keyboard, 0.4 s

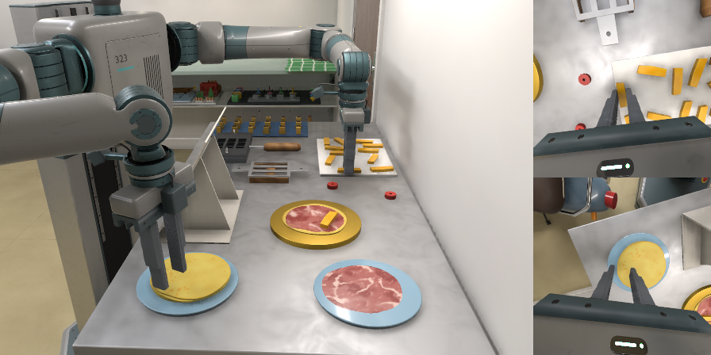R -162 421 585, 3 100 4, 46 -5 89, 36. L 203 456 1079, 0 100 0, 8 0 100, 19. Camera 478, -1 41 91, 100 2 0

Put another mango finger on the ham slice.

L> r12 s1 x4
